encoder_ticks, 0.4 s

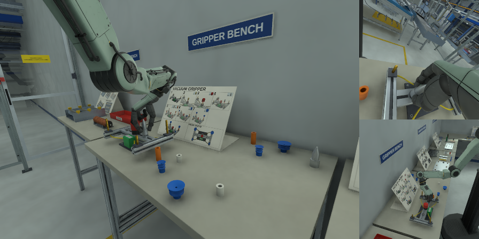R joints 2 25 69 35 -109 -110, 556 84 956, 0 0 -100, -42 91 0, 17, tips 20 37 148, 31 74 150, 8 72 148, -13 51 67. Torso joints 841. Base. Camera -126 -319 1193, 92 31 -26, 30 -95 -7
2072,2328,2833,2443,808,799,17,20,37,148,31,74,150,8,72,148,-13,51,67,841,0,0,2048

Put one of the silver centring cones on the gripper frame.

2073,2324,2831,2442,820,807,2,22,58,141,28,60,145,7,64,145,-13,51,67,840,0,0,2048
